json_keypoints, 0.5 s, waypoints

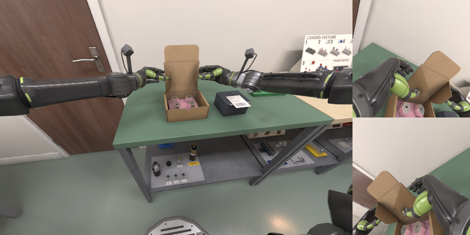R 644 -200 1022, 25 96 -14, 97 -25 1, 56, tips 14 8 124, 21 78 125, 4 78 125, -13 79 121, -27 80 109. L 639 -29 1022, 28 -92 -28, -96 -29 0, 51, tips 15 -13 124, 21 -79 125, 4 -80 125, -12 -78 122, -28 -80 109. Base. Head -8 41. Camera 105 -13 1233, 74 -10 -66, -14 -99 0
{"right": {"points": [613.4, -315.2, 1038.8, 607.0, -190.7, 1021.8, 680.2, -209.8, 1022.5], "thumb": [14.1, 7.7, 124.1], "index": [20.7, 78.3, 125.4], "middle": [4.1, 78.4, 125.1], "ring": [-12.6, 78.9, 121.4], "little": [-27.4, 80.2, 109.2]}, "left": {"points": [605.3, 81.2, 1055.5, 604.9, -39.4, 1022.1, 673.0, -18.7, 1022.1], "thumb": [15.0, -13.3, 124.3], "index": [20.9, -78.8, 125.4], "middle": [4.1, -80.2, 125.2], "ring": [-12.2, -78.5, 121.7], "little": [-27.5, -80.4, 109.0]}, "base": [0.0, 0.0, 0.000], "head": [-0.136, 0.720]}

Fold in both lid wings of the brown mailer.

{"right": {"points": [645.7, -283.9, 1037.5, 623.8, -164.0, 1020.0, 678.9, -166.6, 1020.0], "thumb": [15.3, 16.6, 124.3], "index": [20.7, 68.9, 125.4], "middle": [4.2, 68.7, 125.1], "ring": [-12.6, 69.3, 121.4], "little": [-27.4, 72.3, 109.2]}, "left": {"points": [638.4, 53.0, 1054.4, 629.4, -63.7, 1021.1, 669.6, -59.8, 1021.3], "thumb": [16.5, -34.3, 121.7], "index": [20.9, -68.3, 124.8], "middle": [4.1, -72.5, 124.0], "ring": [-12.2, -73.1, 121.7], "little": [-27.6, -73.7, 109.0]}}
